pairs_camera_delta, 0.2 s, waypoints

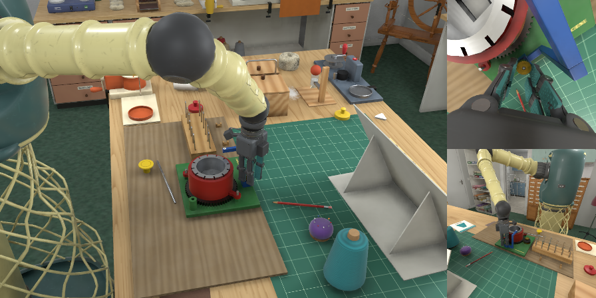R 80 76 1344, 0 82 58, 64 -44 63, 26. Base. Camera 919, 0 -81 -58

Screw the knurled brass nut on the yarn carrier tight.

position x=-3 y=+1 z=-1 rotation rx=+0.4 ry=+9.5 rz=+7.3 grip=-7 | base forward=+0 left=+0 turn_left=+0.0
